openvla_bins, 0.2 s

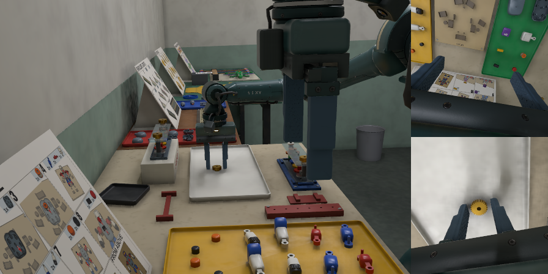R 32 79 1266, 4 97 26, -100 4 -2, 37. L 97 9 431, 4 97 26, -1 26 -97, 110. Base. Camera 429, -4 -97 -26

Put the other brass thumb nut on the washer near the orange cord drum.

128 130 128 128 128 128 85 128 128 128 128 128 128 255 128 128 128
